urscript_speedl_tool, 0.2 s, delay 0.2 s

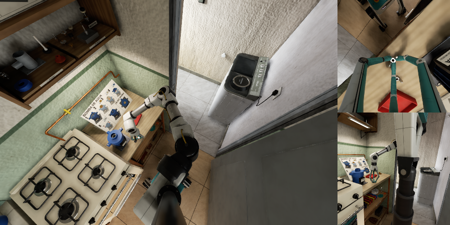R -282 1170 337, 0 100 0, -97 0 26, 11, tips 0 -14 199, 9 6 199, -10 5 199. Base. Camera 1984, 0 89 46, 100 0 0

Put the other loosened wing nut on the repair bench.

speedl(in_tool([0.000, 0.002, 0.001, 0.00, 0.00, 0.00]), a=5)
rq_move(231)
set_thumb([0.005, -0.075, 0.019])
set_index([0.075, 0.056, 0.024])
set_middle([-0.085, 0.059, 0.029])
set_base([0.000, 0.000, 0.00])
